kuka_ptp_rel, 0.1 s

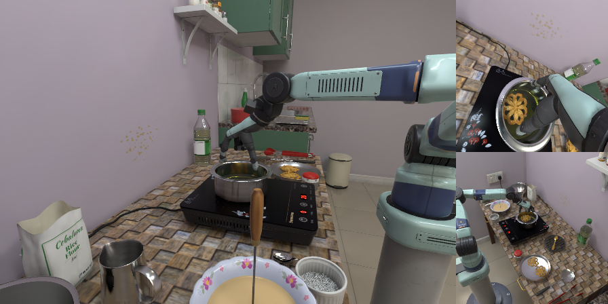R joints 100 -63 87 100 64 51 -2, 548 178 171, 0 -1 -100, 95 -32 0, 96, tips 16 -10 124, 24 103 125, 6 104 125, -10 40 66, -21 39 59. Camera 381 789 380, 30 -91 -27, -95 -31 0

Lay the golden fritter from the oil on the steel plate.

PTP_REL {A1 0.01, A2 -0.05, A3 0.06, A4 -0.01, A5 0.05, A6 -0.04, A7 0.03}
